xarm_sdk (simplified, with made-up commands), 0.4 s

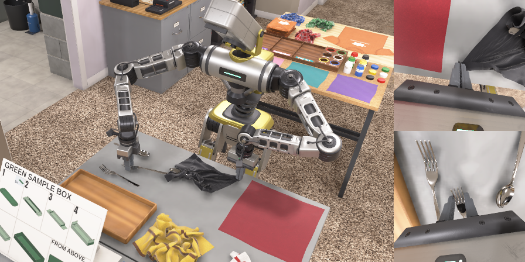R 471 -254 846, 0 0 -100, -96 -27 0, 23. L 288 157 852, 1 -2 -100, -1 -100 2, 2. Base. Camera 1433 566 1952, -71 -38 -59, -50 86 5
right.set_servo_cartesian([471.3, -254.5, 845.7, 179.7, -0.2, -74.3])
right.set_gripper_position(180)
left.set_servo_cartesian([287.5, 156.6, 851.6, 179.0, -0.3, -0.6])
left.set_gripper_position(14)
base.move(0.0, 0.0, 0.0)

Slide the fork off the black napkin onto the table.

right.set_servo_cartesian([470.7, -264.0, 846.0, 179.8, -0.2, -74.7])
right.set_gripper_position(0)
left.set_gripper_position(0)
base.move(-0.2, 0.0, 0.0)
